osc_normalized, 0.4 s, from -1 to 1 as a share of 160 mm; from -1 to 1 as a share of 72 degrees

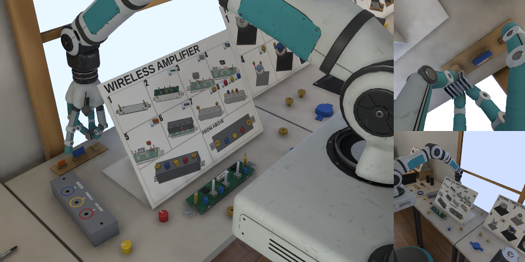R 731 76 863, 0 5 -100, 100 0 0, 18, tips 0 -19 146, 89 -29 145, 9 14 146, -9 14 146, -95 -31 143. Base. Camera -80 549 1505, 55 -60 -58, -73 -68 0

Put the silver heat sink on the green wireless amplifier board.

[-0.013, 0.000, 0.386, 0.000, 0.000, 0.000, 0.96, 0.000, 0.000, 0.000, 0.000, 0.000, 0.000, 0.003, -0.006, -0.004, -0.009, -0.001, 0.001, 0.000, 0.000, 0.000, 0.000, 0.000, 0.000]
